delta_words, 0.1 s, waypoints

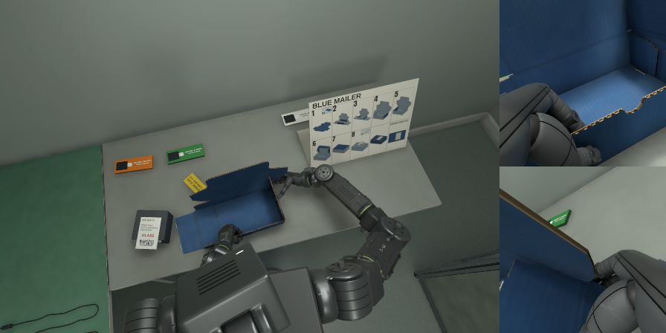R 52 1060 375, -80 21 -56, -44 43 79, 81, tips 12 -12 103, 17 82 106, 3 87 105, -11 89 101, -24 88 86. L -70 1104 216, 44 88 17, 24 7 -97, 0, tips 12 -25 104, 17 -34 102, 4 -34 101, -10 -39 102, -23 -40 91. Base. Camera 1947, -3 92 40, 100 3 0

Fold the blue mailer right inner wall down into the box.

R left 2 near 2 tipnear 1 close 13t501510503i500502500m501500500r500497502l500499500 L down 4 away 2 tipaway 0t501470486i498514492m501507495r500499500l500499501 B500500500
